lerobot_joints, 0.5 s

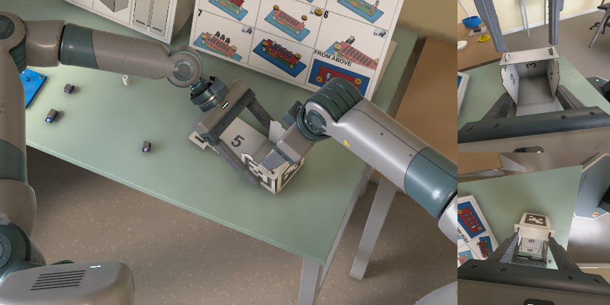R joints 107 20 -98 103 -73 63 -9, 559 65 124, 2 37 -93, -100 2 -1, 83. L joints 89 53 -104 109 129 -38 121, 561 101 17, -1 -79 -62, -100 0 1, 93. Torso joints 561. Base. Camera 53 -283 1284, 33 32 -89, 62 -79 -5
{"right_j1.pos": 107.0, "right_j2.pos": 20.3, "right_j3.pos": -98.4, "right_j4.pos": 103.3, "right_j5.pos": -72.6, "right_j6.pos": 62.7, "right_j7.pos": -9.0, "right_grip.pos": 65, "left_j1.pos": 89.2, "left_j2.pos": 52.5, "left_j3.pos": -104.5, "left_j4.pos": 109.2, "left_j5.pos": 128.8, "left_j6.pos": -37.7, "left_j7.pos": 120.9, "left_grip.pos": 72, "t1.pos": 561.1, "forward.pos": 0.0, "left.pos": 0.0, "turn_left.pos": 0.0}

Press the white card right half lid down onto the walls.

{"right_j1.pos": 98.8, "right_j2.pos": 29.8, "right_j3.pos": -93.6, "right_j4.pos": 109.2, "right_j5.pos": -75.2, "right_j6.pos": 49.3, "right_j7.pos": -13.0, "right_grip.pos": 78, "left_j1.pos": 89.1, "left_j2.pos": 52.4, "left_j3.pos": -104.5, "left_j4.pos": 109.0, "left_j5.pos": 129.0, "left_j6.pos": -37.9, "left_j7.pos": 120.9, "left_grip.pos": 72, "t1.pos": 561.0, "forward.pos": 0.0, "left.pos": 0.1, "turn_left.pos": 0.0}
